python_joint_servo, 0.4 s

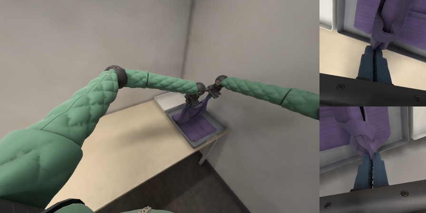R joints 84 45 -97 80 87 -60 -90, 961 -310 250, 25 18 -95, 77 56 31, 4. L joints 89 10 -104 86 72 -82 24, 830 -127 251, 25 17 -95, -78 -55 -31, 3. Torso joints 856. Base. Camera 153 6 823, 75 10 -66, 13 -99 0
right.servo_j([1.467, 0.786, -1.685, 1.404, 1.513, -1.056, -1.566])
right.gripper.move(0.004)
left.servo_j([1.545, 0.174, -1.816, 1.493, 1.259, -1.430, 0.423])
left.gripper.move(0.003)
torso.move(0.856)
base.move(0.000, 0.000, 0.000)

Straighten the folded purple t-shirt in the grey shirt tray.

right.servo_j([1.524, 0.684, -1.652, 1.279, 1.563, -1.182, -1.601])
right.gripper.move(0.001)
left.servo_j([1.587, 0.220, -1.754, 1.445, 1.338, -1.458, 0.300])
left.gripper.move(0.001)
torso.move(0.857)
